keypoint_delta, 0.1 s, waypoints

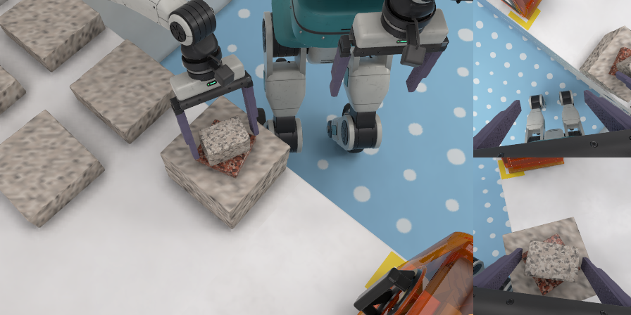R -43 807 407, 16 91 -37, -91 0 -40, 120. L 230 680 449, 0 100 0, -100 0 -6, 128. Camera 990, -2 91 41, 100 2 0

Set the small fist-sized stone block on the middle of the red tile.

R500480500507500503493500497 L500500500
